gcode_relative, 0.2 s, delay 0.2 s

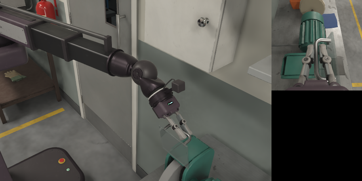R 246 -937 398, -1 -85 -52, -100 0 2, 8. Camera -154 -1229 861, 52 64 -57, 78 -63 0

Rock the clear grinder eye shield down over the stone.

G91 G1 X-27.3 Y0.3 Z-13.9 A5.4 B-4.4 C0.4 S6.5
